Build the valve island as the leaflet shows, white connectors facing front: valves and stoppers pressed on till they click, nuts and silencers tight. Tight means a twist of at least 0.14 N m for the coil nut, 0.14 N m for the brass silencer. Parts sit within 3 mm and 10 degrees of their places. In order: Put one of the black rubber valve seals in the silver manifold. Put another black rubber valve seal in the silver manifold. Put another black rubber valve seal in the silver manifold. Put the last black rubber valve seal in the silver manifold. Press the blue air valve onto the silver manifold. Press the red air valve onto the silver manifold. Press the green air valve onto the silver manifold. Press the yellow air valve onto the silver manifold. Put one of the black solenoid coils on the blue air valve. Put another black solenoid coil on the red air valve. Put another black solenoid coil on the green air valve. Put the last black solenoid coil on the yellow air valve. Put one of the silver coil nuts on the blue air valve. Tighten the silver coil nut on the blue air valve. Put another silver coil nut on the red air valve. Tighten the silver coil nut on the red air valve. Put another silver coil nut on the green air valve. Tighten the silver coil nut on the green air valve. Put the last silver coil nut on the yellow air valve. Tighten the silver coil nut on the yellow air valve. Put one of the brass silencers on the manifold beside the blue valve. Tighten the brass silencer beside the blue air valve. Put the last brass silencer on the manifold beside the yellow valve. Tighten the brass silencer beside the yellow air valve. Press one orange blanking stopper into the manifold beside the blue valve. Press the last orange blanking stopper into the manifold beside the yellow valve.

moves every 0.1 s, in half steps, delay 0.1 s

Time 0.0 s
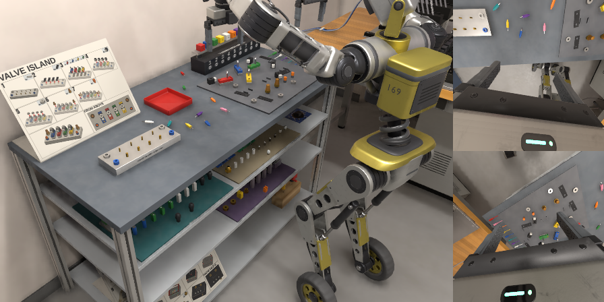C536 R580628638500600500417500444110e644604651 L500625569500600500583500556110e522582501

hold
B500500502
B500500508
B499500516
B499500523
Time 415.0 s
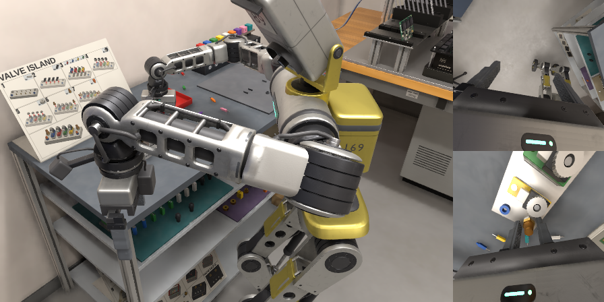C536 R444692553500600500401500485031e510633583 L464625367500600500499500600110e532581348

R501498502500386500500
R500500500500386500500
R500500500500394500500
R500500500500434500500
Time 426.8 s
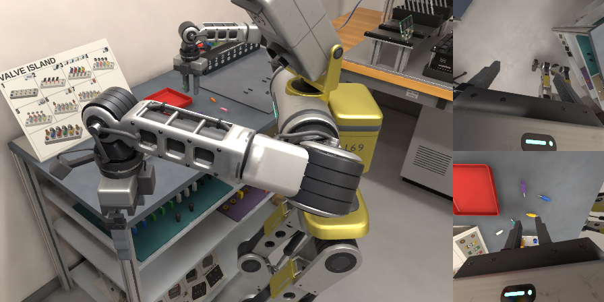C536 R475671578499600500586501449028e548620594 L464625367500600500499500600110e532581348

R583510571499540498500e591474489
R582508569500540500500e584480483
R582506569500538500500e578482479
R585506570500538500500e572482475
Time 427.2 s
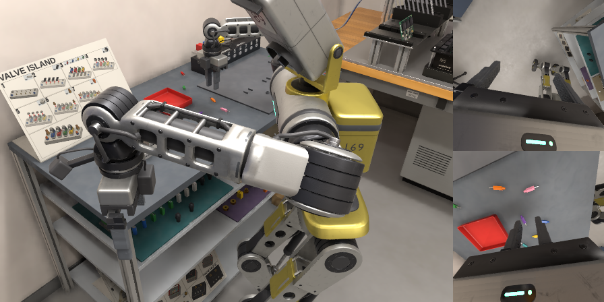C536 R490673592499600500569500428028e563615592 L464625367500600500499500600110e532581348

R583508571500540500500e565486474
R582508569500540500500
R582506569501540497500
R583506571501540497500
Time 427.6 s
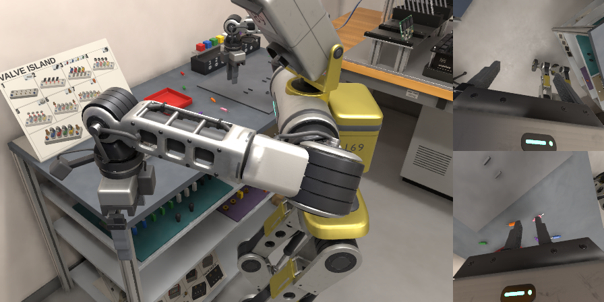C536 R511675610499600500541500409028e580611585 L464625367500600500499500600110e532581348

R583504571500540500500
R585504570500538500500e528502484
R586506569500538500500
R584506568502540499500
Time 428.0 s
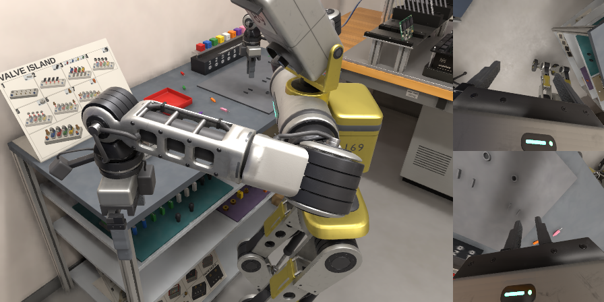C536 R529676626500600499512499401028e586611581 L464625367500600500499500600110e532581348

R581504567502540499500
R582502569500540500500e499508503
R585502570500540500500e491516510
R584504568501538497500
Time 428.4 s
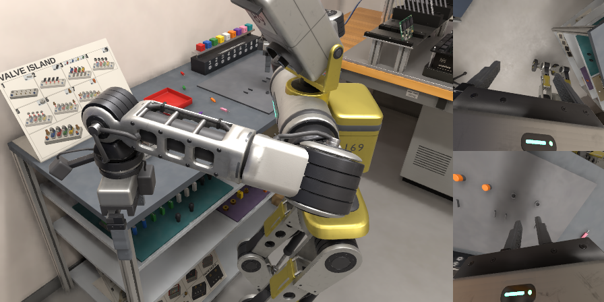C536 R545676639499600500484500401028e587611581 L464625367500600500499500600110e532581348

R580506566501536497500
R563514556502532499500
R543524540502522499500
R522528521502510499500
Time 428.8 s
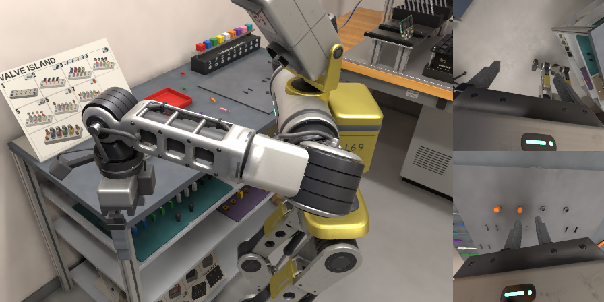C536 R564679655500600500456500410028e580616586 L464625367500600500499500600110e532581348

R506524508
R499514503500500500500
hold
hold
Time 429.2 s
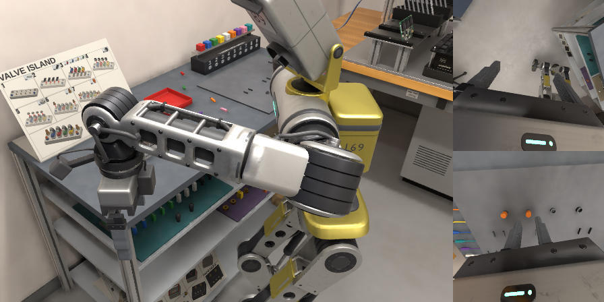C536 R565683657500600500454500411028e578618587 L464625367500600500499500600110e532581348

hold
R501514502
R499530503
R499546503
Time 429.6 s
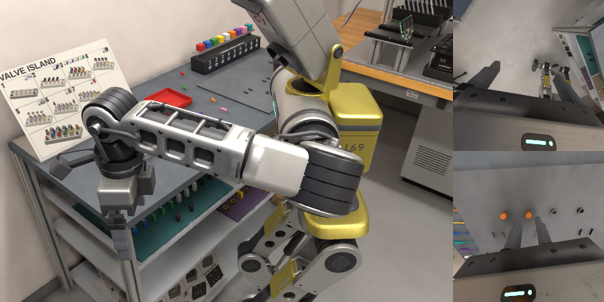C536 R565686657500600500454500411028e577619587 L464625367500600500499500600110e532581348

R498554501
R498546501
R500528500
R500512500
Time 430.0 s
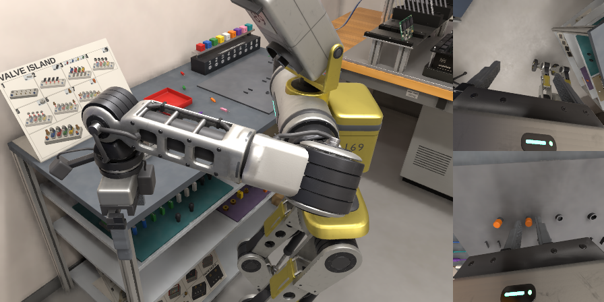C536 R565695657500600500454500411028e576623588 L464625367500600500499500600110e532581348

hold
hold
R500500500500502500481
hold
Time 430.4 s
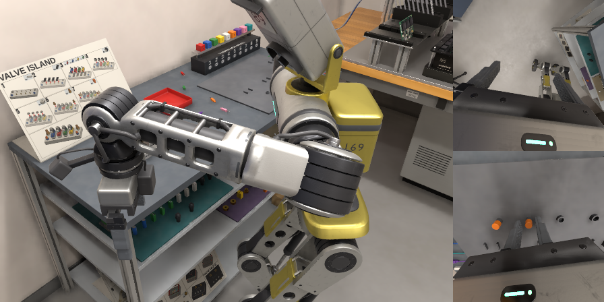C536 R565696657500600500454500411025e575624588 L464625367500600500499500600110e532581348

hold
hold
R500500500500500500496
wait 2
R500480500
R497460499500498500500e511484495
R485442485500488500500e527472486
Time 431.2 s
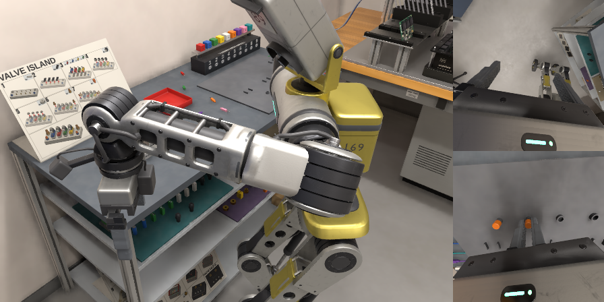C536 R565695657500600500453500412013e576623588 L464625367500600500499500600110e532581348

R466438467500478500500
R446456445500468500500
R432478427500458500500
R425488421500454500500
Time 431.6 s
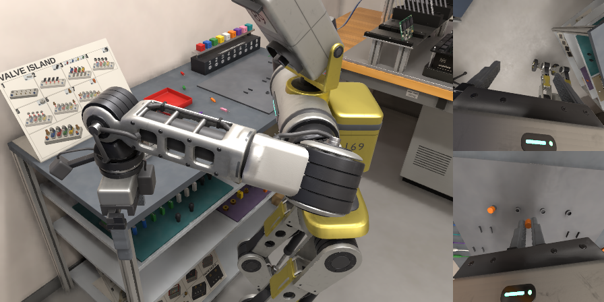C536 R556683648500600501471501404013e586614582 L464625367500600500499500600110e532580348

R424492424498454501500e518488486
R423492427498452501500e511498491
R425492428498452501500
R425494426498454501500
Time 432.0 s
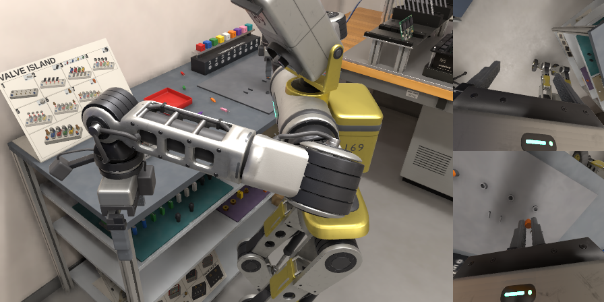C536 R542681633500600501503501400013e589612580 L464625367500600500499500600110e532581348

R423496422498454501500
R420496421498454501500e485500511
R420496421498454501500e477506517
R422494420498456501500e467506521
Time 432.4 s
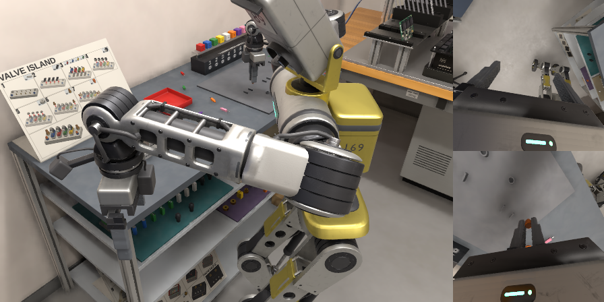C536 R523679613500600500542500409013e585611582 L464625367500600500499500600110e532581348

R425494421500458500500e460508524
R424496419500460500500e453510527
R422496420498462501500e443512529
R423494422498464501500e436516529
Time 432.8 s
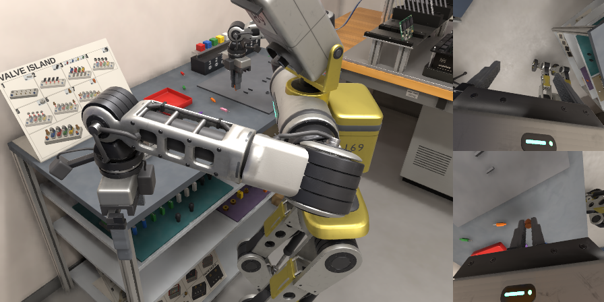C536 R506678595500600500568500427013e575613587 L464625367500600500499500600110e532581348

R423490422500464500500e428522529
R424490424500462500500
R425492426500462500500
R425490426500464500500
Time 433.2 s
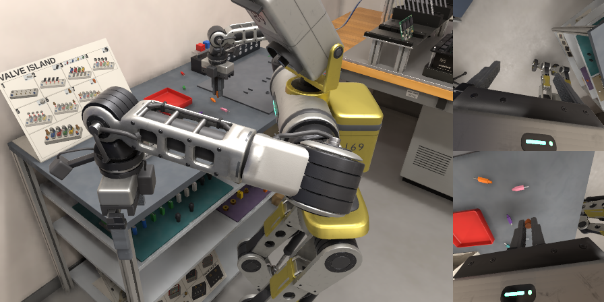C536 R491676580500600500584500446013e562616592 L464625367500600500499500600110e532581348

R424488424498464501500
R426490423498464501500
R428490424500466500500
R426492425500474500500
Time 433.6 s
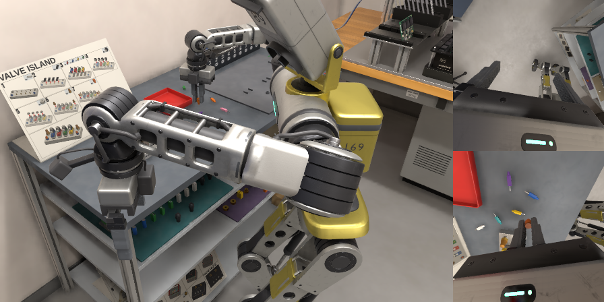C536 R475674563500600500596500472013e540622593 L464625367500600500499500600110e532581348

R425494426501480502500
R424494424501486502500
R425492421500492500500
R425492421498496501500e404504448
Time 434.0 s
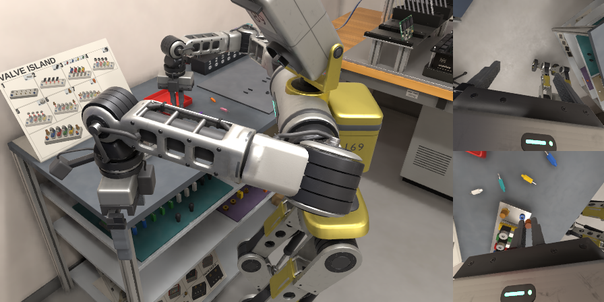C536 R456672544500600500599500489013e511628584 L464625367500600500499500600110e532581348

R426496423
R424496424
R422496420501498502500
R422494420
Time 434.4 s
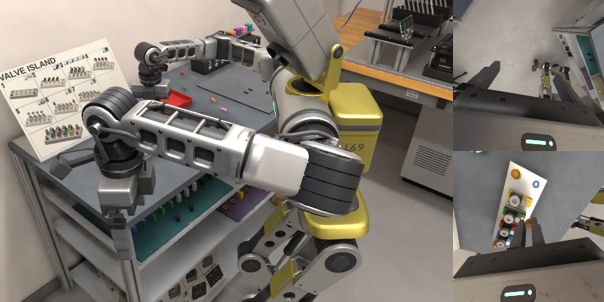C536 R442671528500600500600499490013e496628574 L464625367500600500499500600110e532581348

R424492424501498502500
R426490423
R426492425498498501500
R440504441
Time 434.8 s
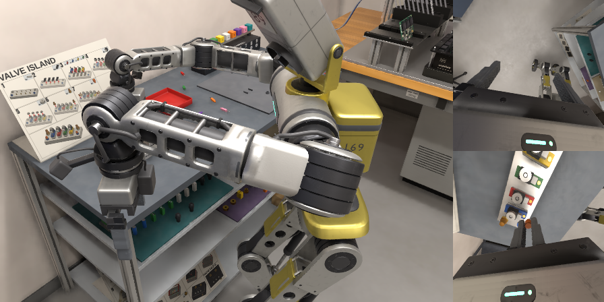C536 R425669511501600500600500492013e481627554 L464625367500600500499500600110e532581348

R457516462
R478522483
R492524497
R498516501
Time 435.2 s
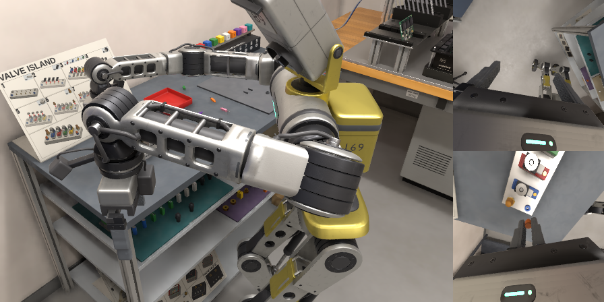C536 R416671501501600500600499493013e475626540 L464625367500600500499500600110e532581348

hold
hold
R501516502
R501534502
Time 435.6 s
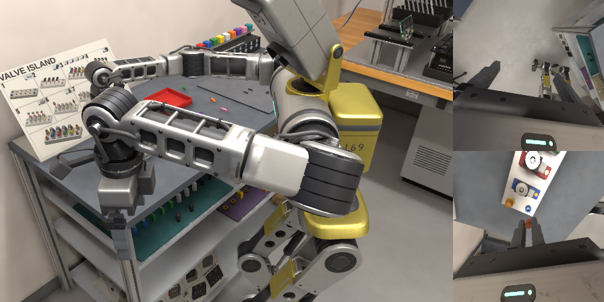C536 R416674501500600500600500493013e475628541 L464625367500600500499500600110e532581348

R501550502
R499554503
R499546503
R498530501
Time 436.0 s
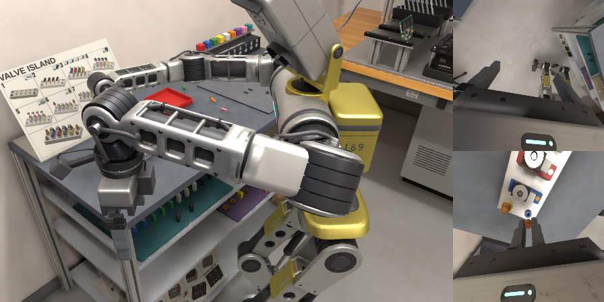C536 R416683501500600500600500493013e476632541 L464625367500600500499500600110e532581348

R500514500
hold
R500500500
hold
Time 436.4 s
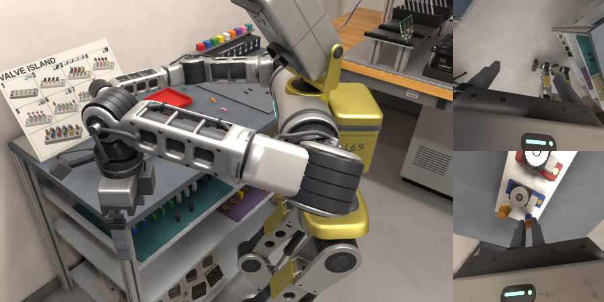C536 R415687501500600500600500492013e476633541 L464625367500600500499500600110e532581348

hold
R500508500
R500514500
R500516500
R502512499
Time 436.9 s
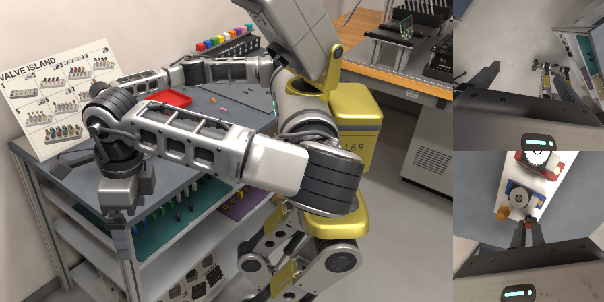C536 R415689501500600500600500493013e476634540 L464625367500600500499500600110e532581348

R501508502
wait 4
R501500502
hold
hold
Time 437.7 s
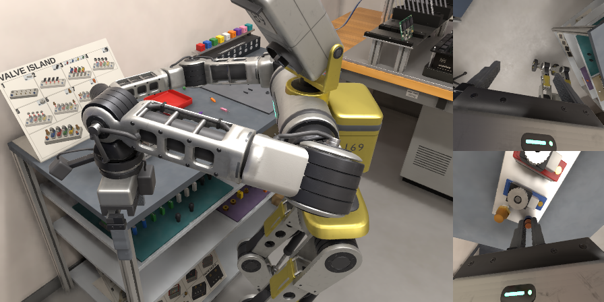C536 R416691501500600499600500493013e476635541 L464625367500600500499500600110e532581348

R502506504
R502510504
R502514504
R502514504
R502514504502500499500
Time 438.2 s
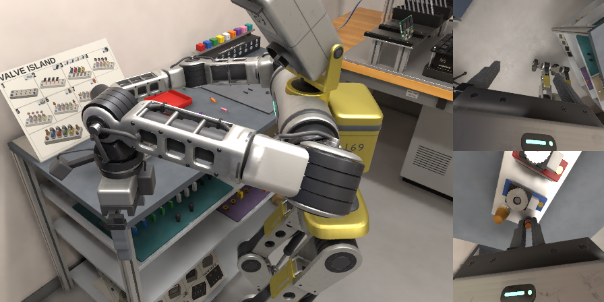C536 R416691501500600499600500493013e476635541 L464625367500600500499500600110e532581348

hold
hold
R502506506
R502498506
R502496506
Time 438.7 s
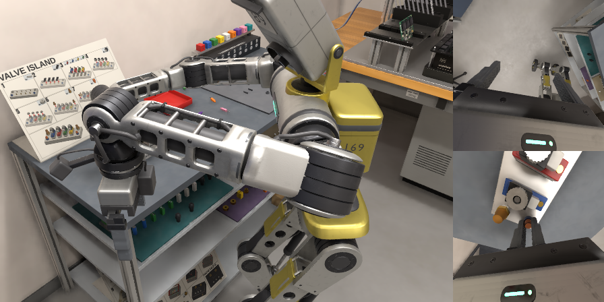C536 R416692501500600499600500493013e476636541 L464625367500600500499500600110e532581348

hold
hold
R502496504502500499514
R502496504502500499509
hold
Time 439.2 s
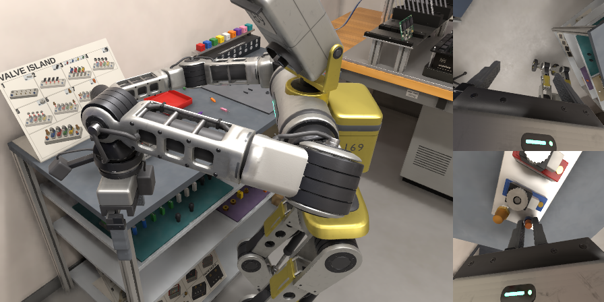C536 R416691502500600500600500493027e476635541 L464625367500600500499500600110e532581348

hold
hold
hold
hold
hold
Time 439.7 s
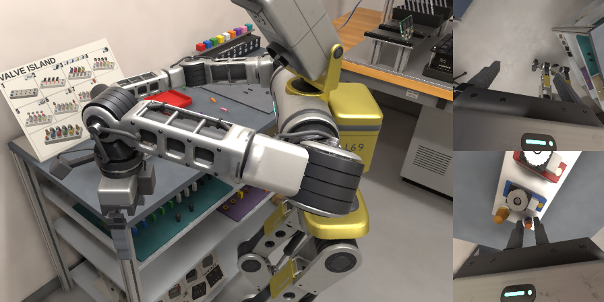C536 R416691502500600500600500493022e476635541 L464625367500600500499500600110e532581348

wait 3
R502480499
R502454499
R497422499
R496406500
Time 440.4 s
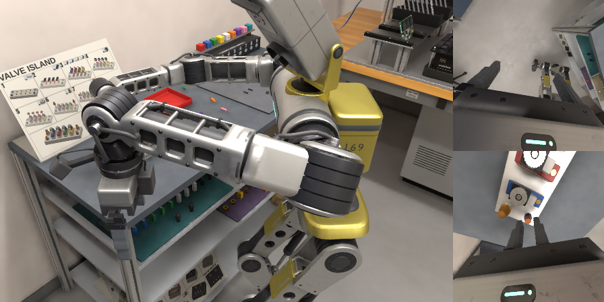C536 R416681502500600500600500493022e476631541 L464625367500600500499500600110e532581348

R497418499
R500446500
R498474501
R500492500
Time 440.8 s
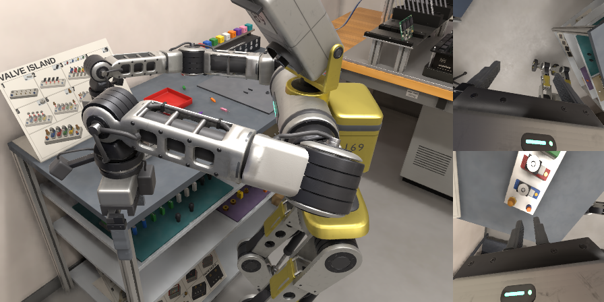C536 R415668502500600500600500493022e475624540 L464625367500600500499500600110e532581348

hold
hold
B500500501
B500500510
B500500526
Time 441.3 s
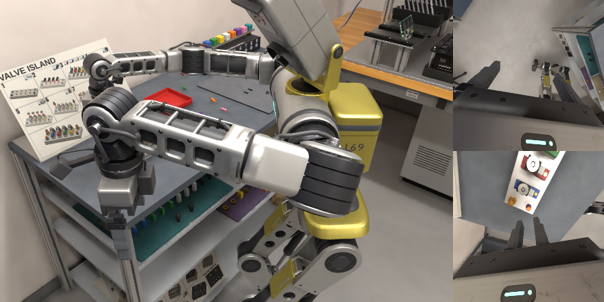C536 R415668501500600500600500493022e474624539 L464625367500600500499500600110e534581347

R498500496 L501500497 B500500543
B500500555
B500500560
L502500499 B500500559
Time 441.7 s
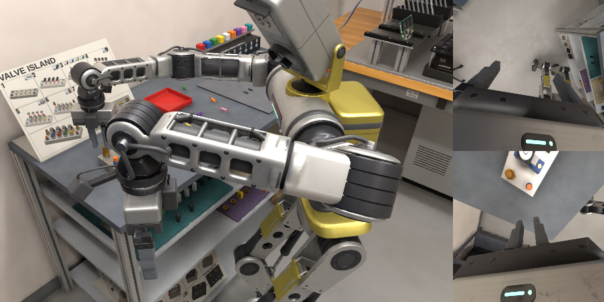C536 R412668484500600500600500505022e466624529 L476625356500600500487500599110e547581345

R500500500 B500500551
B500500537
L499500503 B500500519
R499500503 L497500503 B495500505
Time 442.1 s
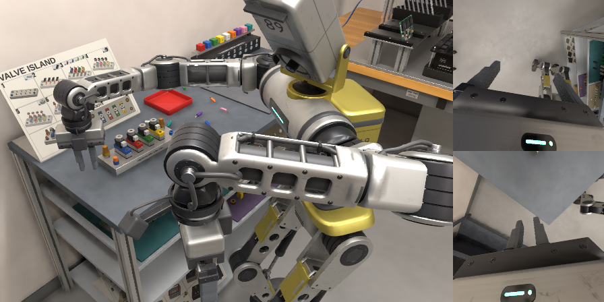C536 R411668459500600500598500521022e457624513 L495625344500600500471500596110e567581345

R500500504 B483500499
B468500499
B455500500
B447500500
